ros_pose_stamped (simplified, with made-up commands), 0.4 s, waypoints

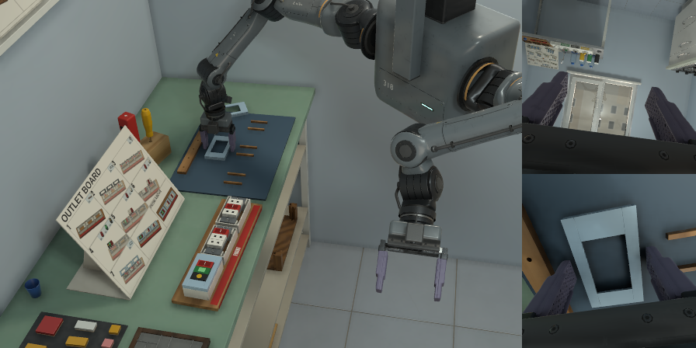R 276 -666 24, 1 0 -100, -65 76 -1, 85. L 511 431 420, 66 56 -50, -64 77 0, 94. Base. Camera 1185 1031 1403, -42 -66 -62, -82 57 -7
right_pose: {position: {x: 0.2759, y: -0.6660, z: 0.0239}, orientation: {x: -0.349, y: 0.937, z: -0.002, w: 0.003}}
right_gripper: {position: 0.0851}
left_pose: {position: {x: 0.5114, y: 0.4309, z: 0.4201}, orientation: {x: -0.296, y: 0.813, z: 0.170, w: 0.471}}
left_gripper: {position: 0.0940}
base: {forward: 0.0000, left: 0.0000, turn_left: 0.000}

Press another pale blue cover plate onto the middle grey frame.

right_pose: {position: {x: 0.2761, y: -0.6656, z: 0.0243}, orientation: {x: -0.349, y: 0.937, z: -0.003, w: 0.003}}
right_gripper: {position: 0.0597}
left_pose: {position: {x: 0.5115, y: 0.4309, z: 0.4201}, orientation: {x: -0.296, y: 0.813, z: 0.170, w: 0.471}}
